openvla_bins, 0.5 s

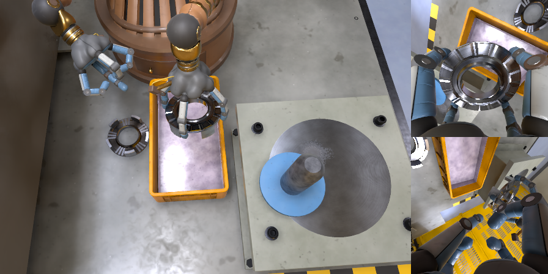R -255 -157 952, 63 69 36, 46 4 -89, 15, tips 0 0 179, 34 0 132, 0 34 132, -34 0 132. L -34 -84 961, 6 60 80, -95 -20 23, 170, tips 0 98 180, 94 0 180, -1 -91 180, -95 1 180. Camera 1236, 0 -37 -93

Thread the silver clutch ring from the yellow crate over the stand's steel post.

213 157 114 128 128 128 19 128 128 128 128 128 128 128 128 128 128 128 128 176 129 47 118 116 110 202 128 128 128 128 128 128 128 128 128 128 128 128
